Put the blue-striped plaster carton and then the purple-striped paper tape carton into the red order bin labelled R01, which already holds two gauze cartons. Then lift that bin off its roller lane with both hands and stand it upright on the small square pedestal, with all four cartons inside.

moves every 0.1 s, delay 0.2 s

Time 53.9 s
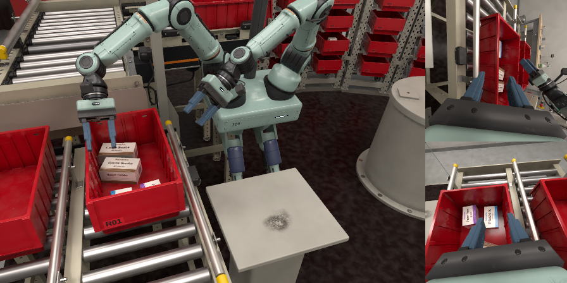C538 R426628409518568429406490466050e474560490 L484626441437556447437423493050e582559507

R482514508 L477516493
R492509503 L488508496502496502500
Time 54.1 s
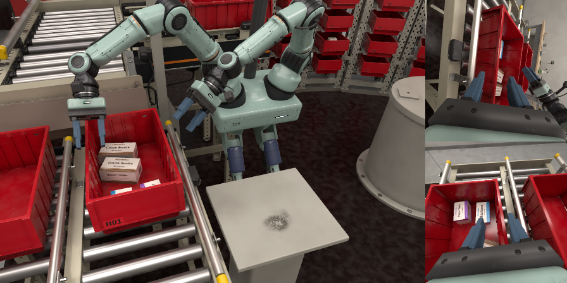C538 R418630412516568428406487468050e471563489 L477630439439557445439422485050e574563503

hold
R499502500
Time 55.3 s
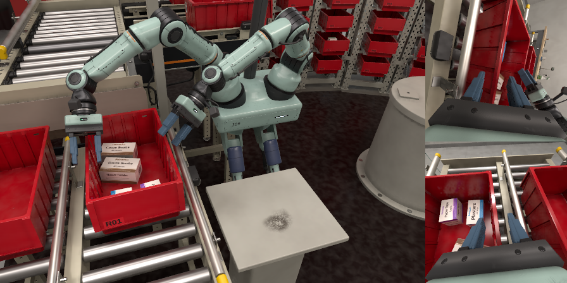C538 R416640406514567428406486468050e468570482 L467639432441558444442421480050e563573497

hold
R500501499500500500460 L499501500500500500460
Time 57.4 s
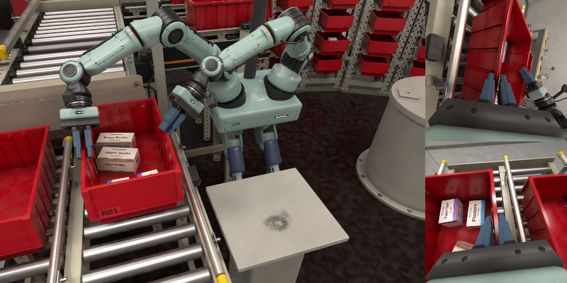C538 R417632404518568429407489466016e468570482 L466630431441559445440422480013e564573497

R503460497 L508454499
R512452495 L516446498
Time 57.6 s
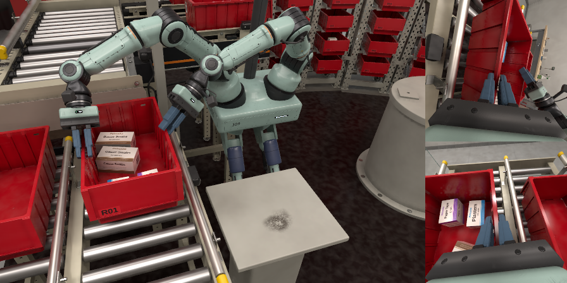C538 R417631404518568429407489466016e468570482 L466628431442559445440422480013e565573497

R529457492 L533451495
R545467490 L549461492
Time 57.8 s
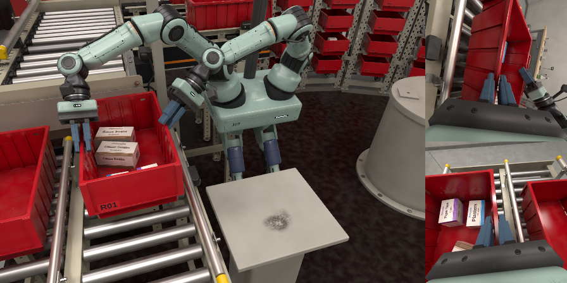C538 R417625404518569430407490466016e469569483 L467622431442560445440423480013e566572497

R557481488 L562475490
R563490487 L568485490
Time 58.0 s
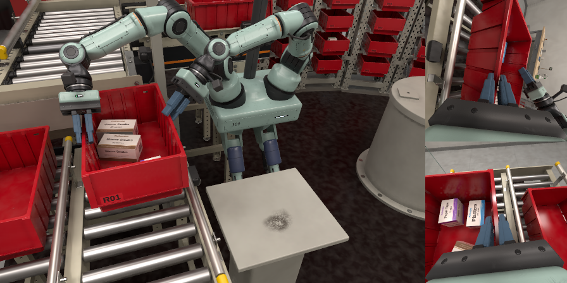C538 R422618403518569430407489466016e471565486 L471615430442560445440422479013e570570497

R564495488 L568491490
R562497488498503503500 L567494491499500501500
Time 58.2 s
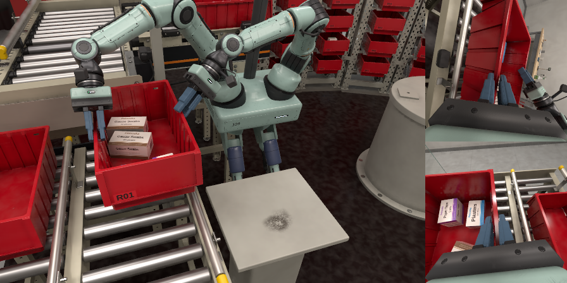C538 R432616402518568429407489466016e475560490 L481612428441559445441422480014e578567498

R559497489 L564495491
R557497489 L562496491
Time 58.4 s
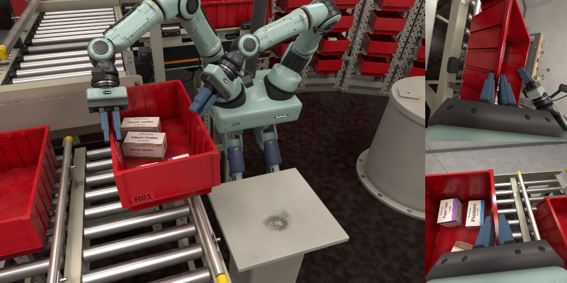C538 R442615400518568429407489466016e478555495 L492611427441559445441422480014e587565499

R555497489 L560496491
R555497489 L560497491
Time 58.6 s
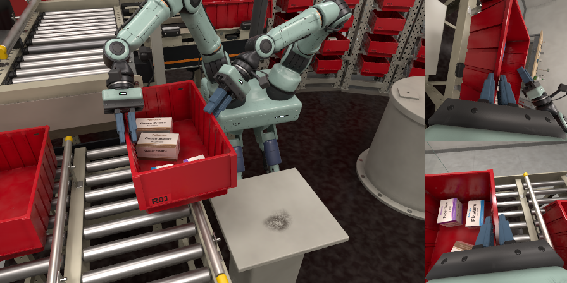C538 R452615398518568429406489466016e479553500 L501611425441559445441422480013e595564500

R557498488 L561497491
R559498488 L564497490
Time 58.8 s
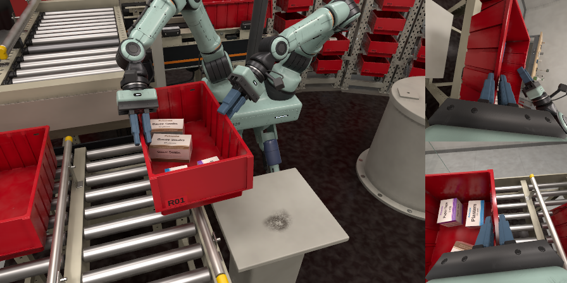C538 R461615397518569429406489466016e480551503 L511611424440559445441422480013e602564501

R562498487 L567497490
R565498487498503503500 L570498489
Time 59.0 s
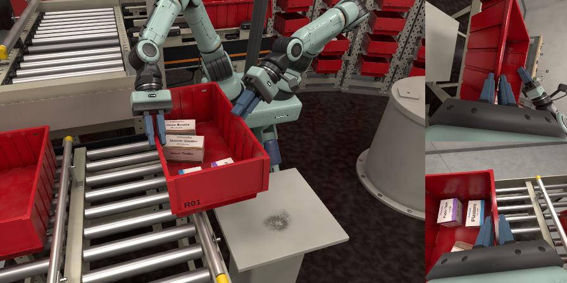C538 R470615395518569429406489466016e480550505 L520611422440558445441421480013e609565503

R566501487 L571501490
R564505488 L569504491
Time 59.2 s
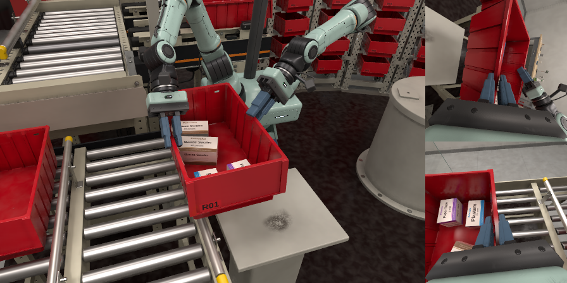C538 R481615394517569429406489467016e481550505 L530611420440559445441422480013e617566504

R551507491 L556506494
R535508494 L540507496
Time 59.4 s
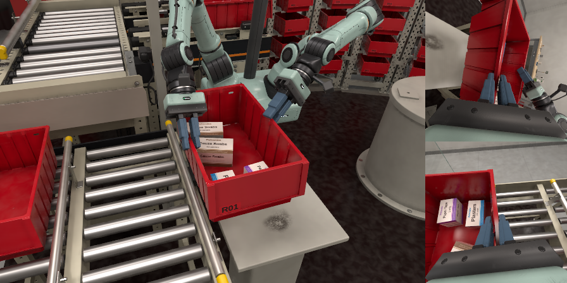C538 R492615392517569429406489467016e482550505 L541611419440558445441421480013e624569506

R522508495 L526507499
R516510496e511500492 L520507500
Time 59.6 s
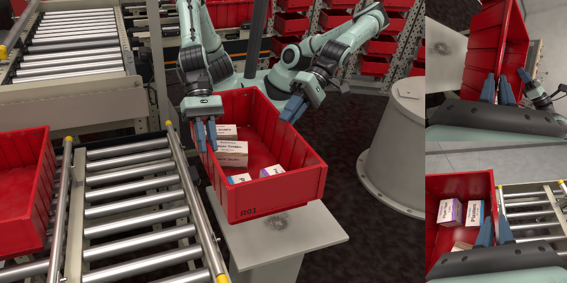C538 R501617391516569429406489467016e484550503 L551613418440558445441421481013e631572508

R515510496e516498492 L518507500
R514509496e520498493 L518507500
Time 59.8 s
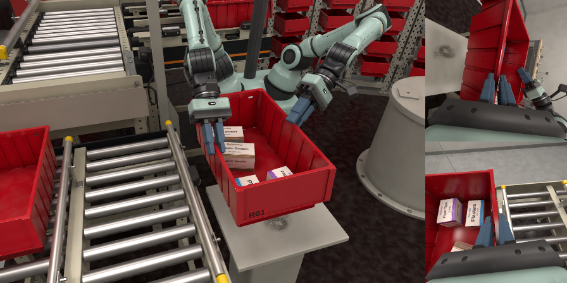C538 R505618391516568429406489467016e485550502 L554614417440558445441422481013e634573509

R516511496e524497492 L520509500
R523523497e533499487 L526522501
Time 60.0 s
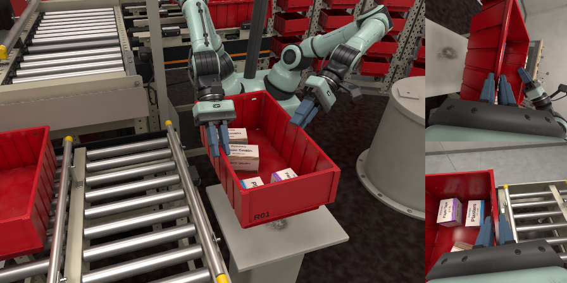C538 R507620391517568429406489467016e486550501 L557615417440559445441422481013e636574510

R530537499e542501481 L533536503
R532552502 L535551506
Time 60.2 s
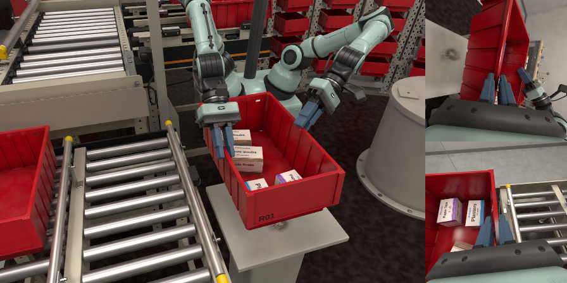C538 R510621391517568429406489467016e488549500 L560617417440559445441422481013e637576511

R529561505 L532559509
R521566508e534514468 L525564512
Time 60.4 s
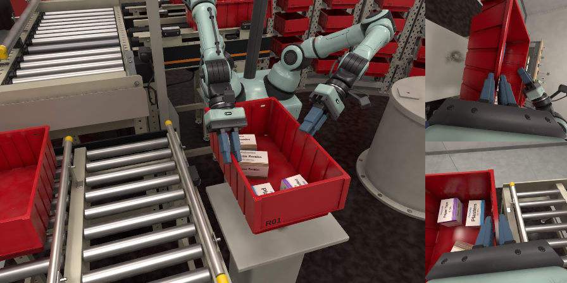C538 R516627391517568428406489467016e492549498 L565623417440558445441422481013e641578512

R515567510e525518466 L518564514501500500500
R510562509e517520467 L513559513
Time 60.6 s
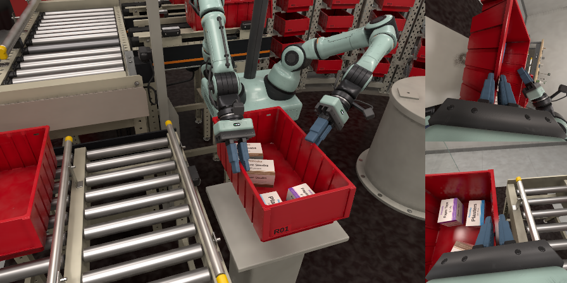C538 R521636392517567428406488467016e498550494 L571632419440558444441421482013e645582513

R506554507500503503500e512520469 L510551511
R503545505e509519472 L506543508
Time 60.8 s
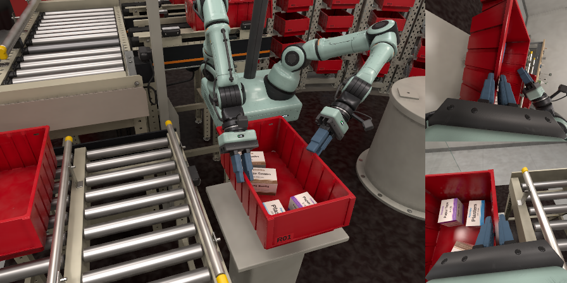C538 R524646394517567428406489467016e501553489 L574643420440557444441421481013e648587513

R500538503e507518475 L504536506
R498533501e506518478 L502532505
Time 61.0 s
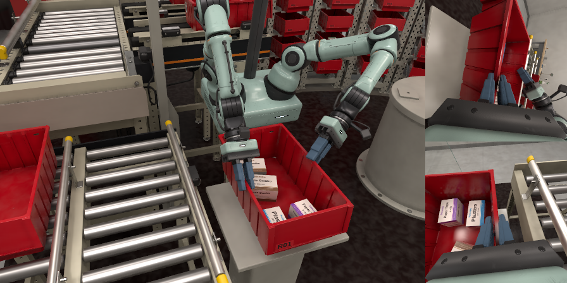C538 R525654395517568428406489467016e501556484 L575651422440558444441421481013e650590513

R498529500e505517481 L501528503
R497520499 L501519503
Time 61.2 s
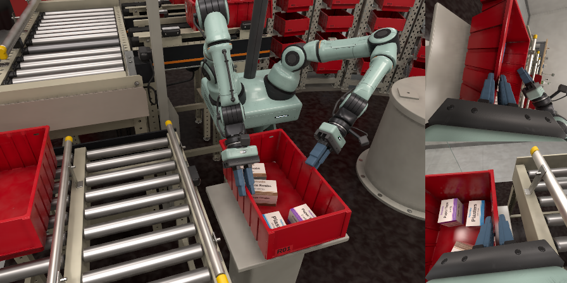C538 R526660396517568428406489467016e501559480 L576657422440558445441421481013e650593512

hold
hold
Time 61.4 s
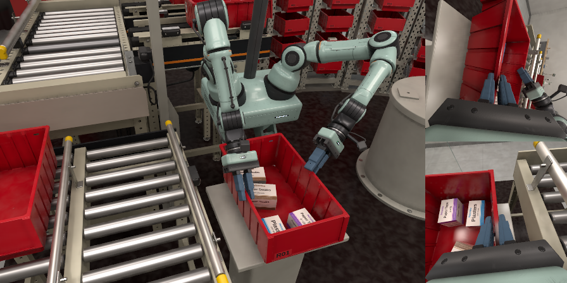C538 R526665396517568429406489467016e501562477 L576661422440558445441421481013e651595511

hold
L500500502
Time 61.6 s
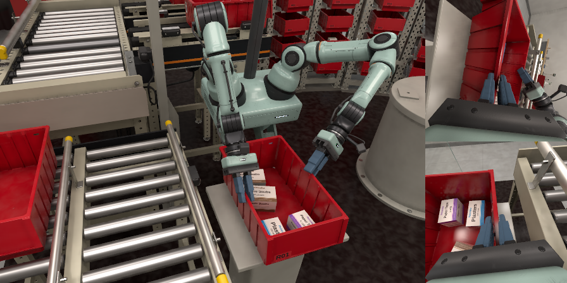C538 R526666396517568428406489467016e500563476 L576663422440558444441421481013e651596510

hold
R496502498500503503526 L499501501501500500529
hold
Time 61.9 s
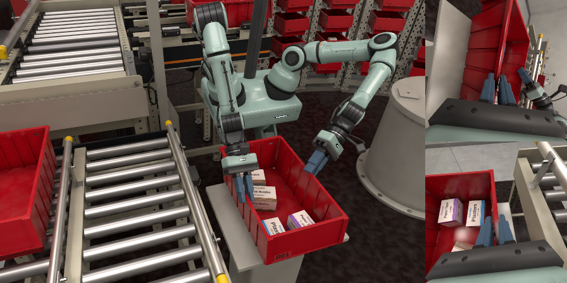C538 R526666396517567428406489467016e500563476 L576663422440557444441421482013e651596510

hold
hold
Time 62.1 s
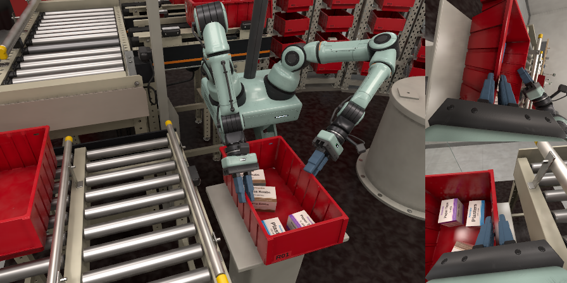C538 R526666396517567428406489467017e500563475 L576663422440557444441421482028e651596510

R500498502 L502501502
R499492509500500501500 L507495507
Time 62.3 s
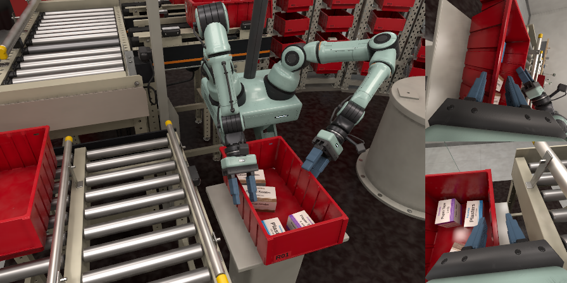C538 R525667396515568428406487469042e501564475 L576663423440558444441421481042e651596510

R497483518500500501529 L514487513500500500528
R495471527 L522477521
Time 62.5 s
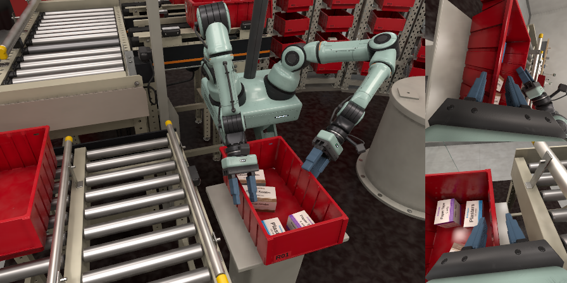C538 R525667396514568428406487470042e502563475 L576663423440558445441421481042e651596510

R493462534 L528470526
R493456536 L530467528
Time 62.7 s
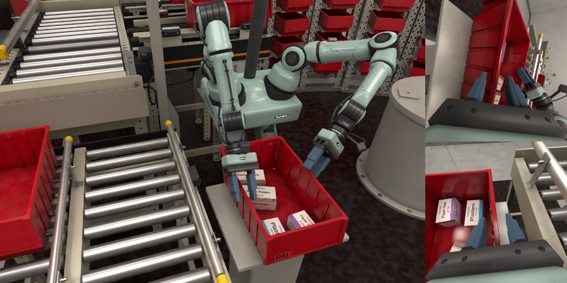C538 R525665398514568428406486469046e502562477 L577662424440558445441421481042e652596512

R494455535 L529466527
R495461530 L525470523
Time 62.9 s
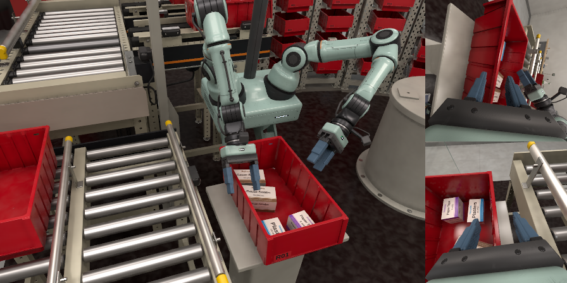C538 R524659403513568428406486470071e499557483 L581657428440558444441421481042e655595518

R496469525 L520475519
R497481516 L513484512
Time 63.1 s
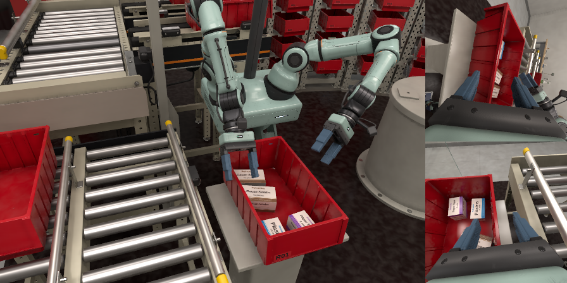C538 R523652408513568427406486470071e495552491 L586652432440558444441421481070e659594525

hold
R500496503
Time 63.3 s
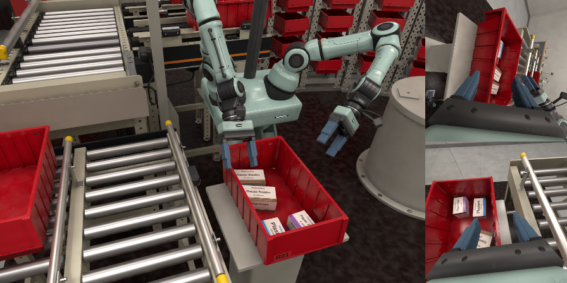C538 R522646413513568427406486470071e491550498 L590648436440558444441421481070e661593531

hold
hold
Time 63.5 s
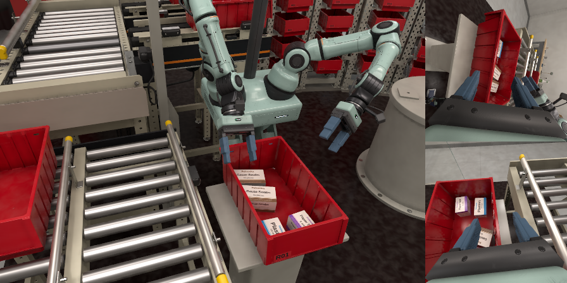C538 R521644415513568428406486470071e488549501 L591646437440558444441421481070e661593533

hold
hold
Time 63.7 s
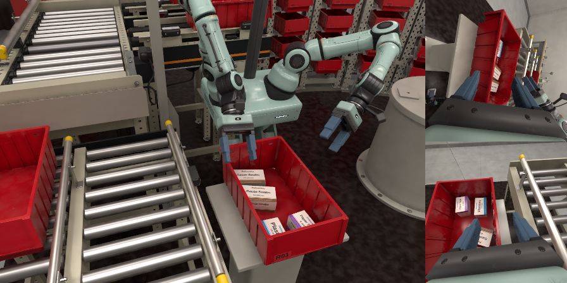C538 R522644415513568428406486470071e488549501 L591646437440558445441421481070e661593534

L500500500
hold
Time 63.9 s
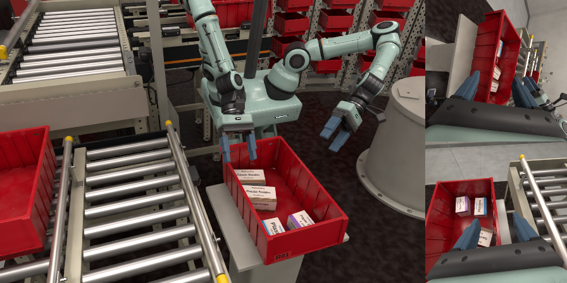C538 R522644415513568428406486470071e488549501 L591645437440558445441421481070e662593534

hold
hold
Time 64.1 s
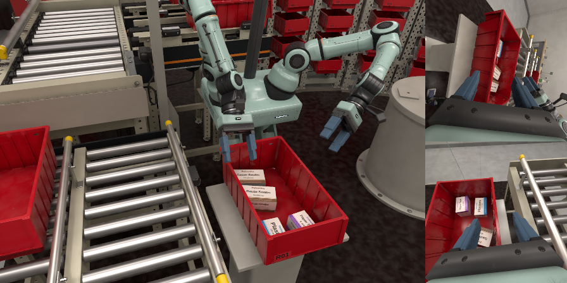C538 R522644415513568428406486470071e488549501 L591645437440558445441421481070e662593534

hold
hold
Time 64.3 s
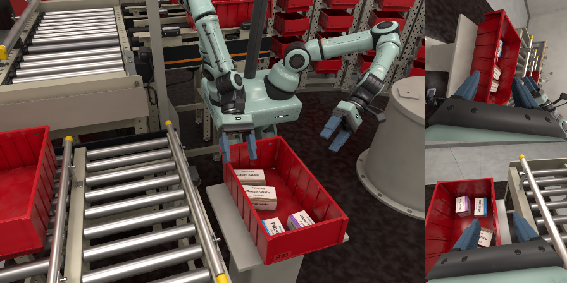C538 R522644415513568428406486470071e488549501 L591645437440558445441421481070e662593534

hold
hold
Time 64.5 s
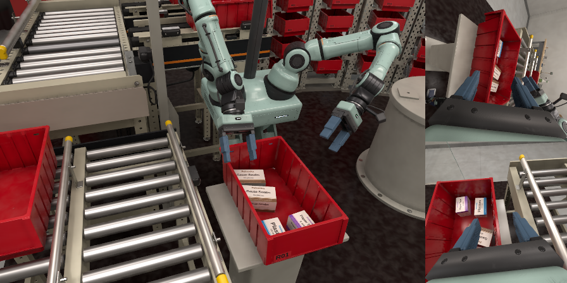C538 R522644415513568428406486470071e488549501 L591645437440558445441421481070e662593534

done
